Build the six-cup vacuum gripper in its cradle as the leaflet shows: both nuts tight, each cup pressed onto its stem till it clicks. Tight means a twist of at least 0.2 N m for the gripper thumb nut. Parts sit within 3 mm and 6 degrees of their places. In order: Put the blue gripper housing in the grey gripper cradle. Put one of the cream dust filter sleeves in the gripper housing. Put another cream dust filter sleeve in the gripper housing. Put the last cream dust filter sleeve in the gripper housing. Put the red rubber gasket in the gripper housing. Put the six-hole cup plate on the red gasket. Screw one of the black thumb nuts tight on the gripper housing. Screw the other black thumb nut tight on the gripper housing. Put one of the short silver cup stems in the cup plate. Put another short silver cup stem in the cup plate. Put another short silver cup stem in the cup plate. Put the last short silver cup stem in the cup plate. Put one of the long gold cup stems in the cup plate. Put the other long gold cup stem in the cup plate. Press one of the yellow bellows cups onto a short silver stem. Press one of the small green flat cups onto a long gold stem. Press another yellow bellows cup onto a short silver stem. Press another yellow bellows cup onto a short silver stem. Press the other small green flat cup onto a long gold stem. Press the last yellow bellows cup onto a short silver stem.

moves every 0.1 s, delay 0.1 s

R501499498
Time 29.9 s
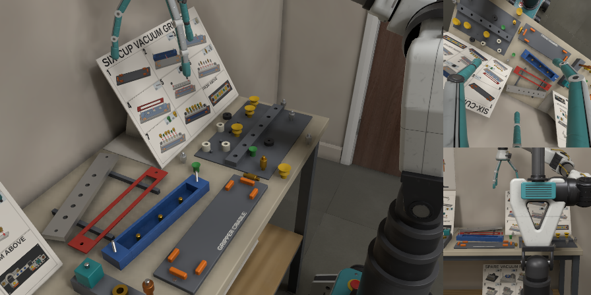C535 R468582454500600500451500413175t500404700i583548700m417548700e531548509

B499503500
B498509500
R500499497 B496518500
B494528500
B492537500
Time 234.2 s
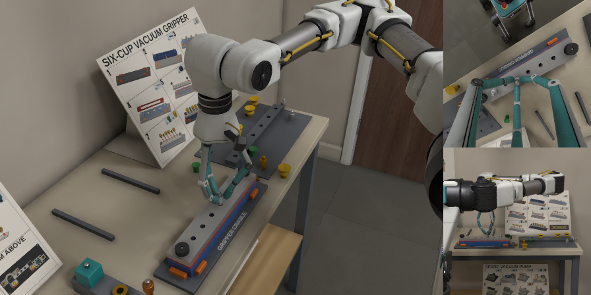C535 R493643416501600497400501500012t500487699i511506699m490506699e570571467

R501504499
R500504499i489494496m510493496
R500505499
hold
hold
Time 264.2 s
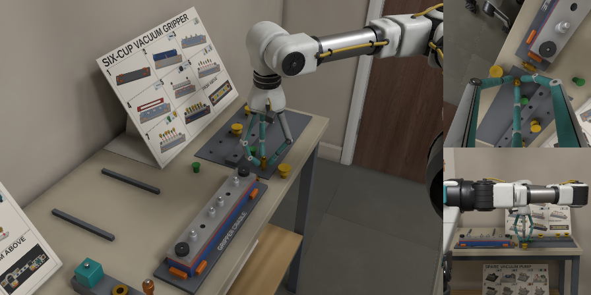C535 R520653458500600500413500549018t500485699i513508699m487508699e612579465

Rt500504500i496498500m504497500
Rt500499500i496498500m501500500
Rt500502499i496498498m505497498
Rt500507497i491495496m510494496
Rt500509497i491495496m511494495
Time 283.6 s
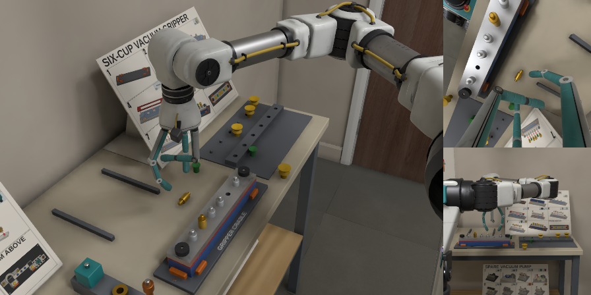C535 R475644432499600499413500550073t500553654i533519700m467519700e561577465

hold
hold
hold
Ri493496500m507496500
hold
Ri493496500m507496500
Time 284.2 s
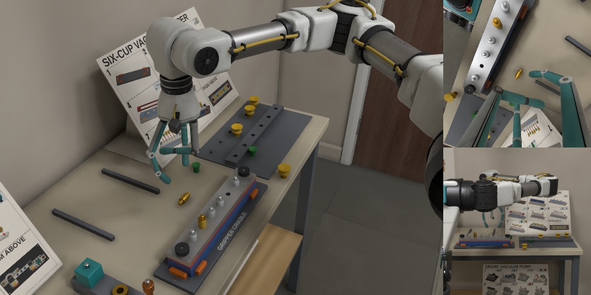C535 R475641432500600499413500550072t500553654i532518700m468518700e561574465

Ri493496500m507496500
Ri493496500m507496500
hold
hold
hold
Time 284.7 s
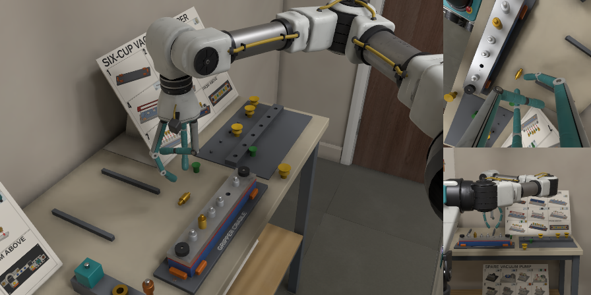C535 R475641432500600499413500550054t500553654i520511700m480511700e561574465

hold
R502496502501497501500
R503495504502492504500
R505498505504481509500
R506504505506471514500
R507508505505464518500
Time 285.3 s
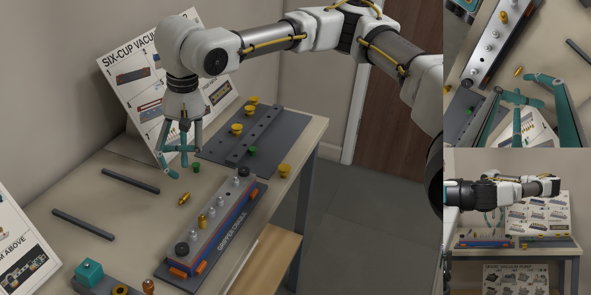C535 R476641434490600502406490531053t500553654i520511700m481511700e568576467

R507509505503462520500
R507510505501462520500
R506511506499462520500e560509502
R505511507496461519500e555505499
R504511508494461519500
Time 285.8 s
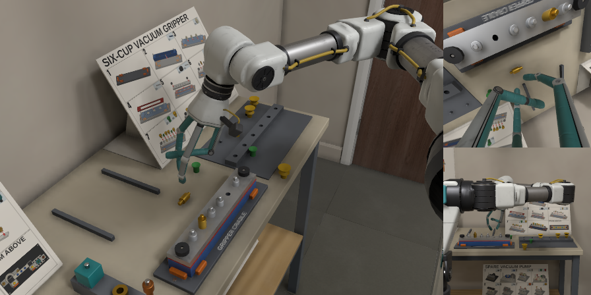C535 R476646436463592488411461475053t500553654i519511700m481511700e592581468

R503511508491461518500
R502513509489462517500
R500512509487462516500
R499512508487463515500
R498512503489471511500
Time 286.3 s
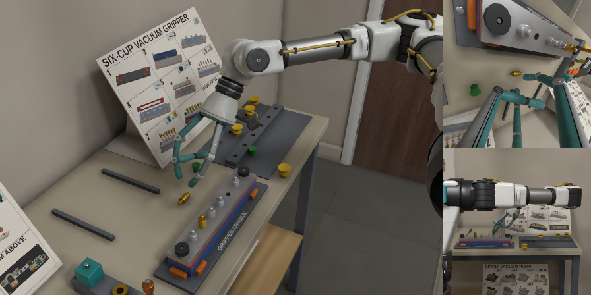C535 R477651438459576450450435442053t500553654i519511700m481511700e598584468

R498512500492481507500
R499508497
R500503498499496502500
hold
hold
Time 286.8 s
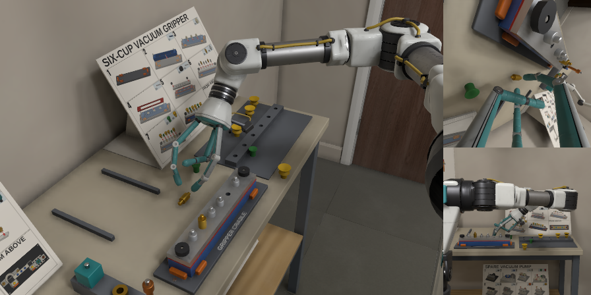C535 R477654438464570438465428440053t500553654i519511700m481511700e593587468

R500498498
hold
hold
hold
R499508496
R498516493501500499500
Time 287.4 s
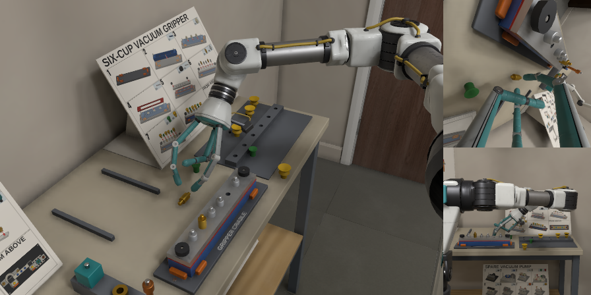C535 R476655437464570438465428440053t500553654i519511700m481511700e592587468

R497519492e493504500
R497515493
R499508496
hold
hold
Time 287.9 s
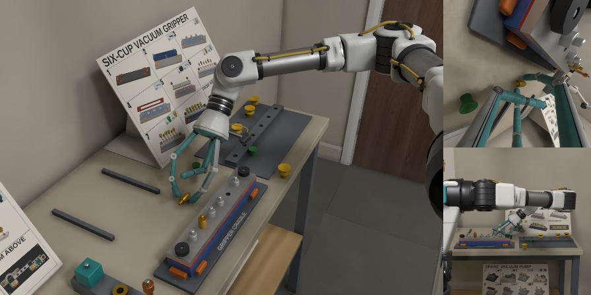C535 R475661435465570438465429439053t500553654i519511700m481511700e590589468

hold
Ri495497501m505497501
Ri492496499m508496499
Ri492495498m508495498
Ri491495497m509495497
Ri491495497m509495497
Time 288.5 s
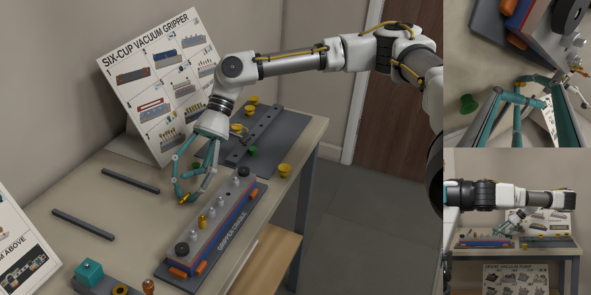C535 R475661435465570438465429439043t500553654i513507699m487507699e590589468

Rm509496497
Ri491498497m509498497
hold
Rm508499498
Ri492499498
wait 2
R503489499
R506479500502501499500
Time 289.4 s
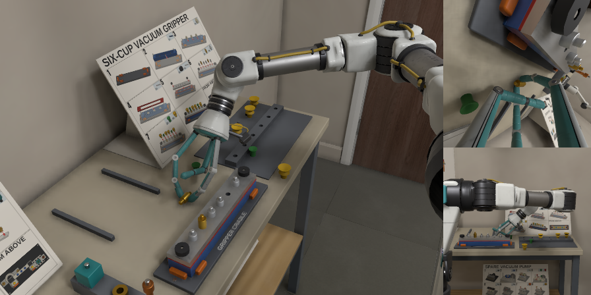C535 R475661435465570438465429439041t500553654i513506699m487506699e591588468

R509472496510504494500
R511472491519508487500
R511474486527510482500
R511476485530511480500
R511478484530512478500e463481501
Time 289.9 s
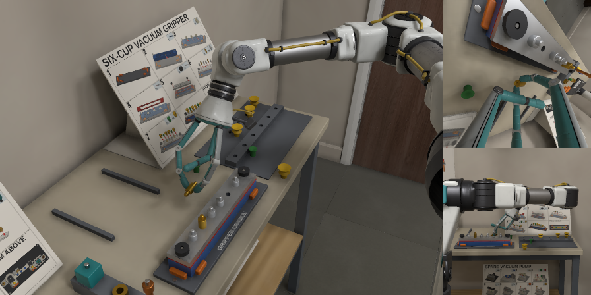C535 R480651434473588460449452429041t500553654i513505699m487505699e590581468

R511479484529513477500e450480499
R511481484529513475500e438478495
R511483484528512474500
R511484483527512472500
R510484483526512472500e422466474
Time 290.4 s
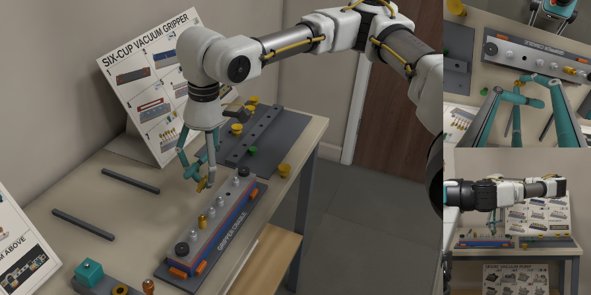C535 R487645431502600501429502430041t500553654i513506699m487506699e570574467

R511486483525512470500e422453464
R512486484523512470500e427445455
R514489485521511472500e436453452
R515493486517509476500e449463455
R513502490511506484500e466477467
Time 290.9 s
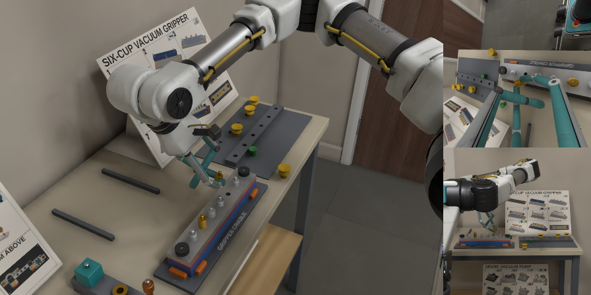C535 R495638426547583531432556454041t500553654i513506699m487506699e536554451

R509508494e482485480
R505508497e493492492
hold
hold
hold
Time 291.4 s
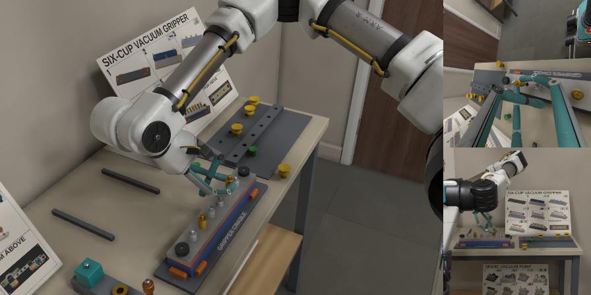C535 R499640424560572536438570463041t500553654i513506699m487506699e526547441

hold
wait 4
R500500499
R499501499499500500500
R498502499498500500500
R498501499498500500500
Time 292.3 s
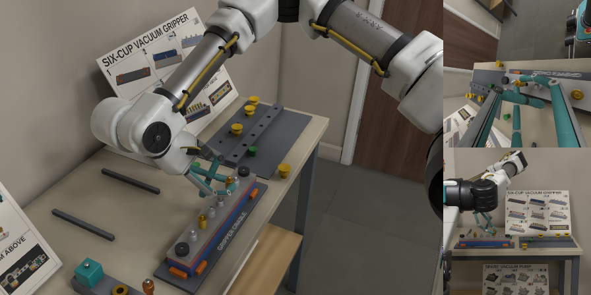C535 R499640424560572535438569463041t500553654i513506699m487506699e526548442

R499501498
R500500498499500500500
R500500498
R500500499
R500501499
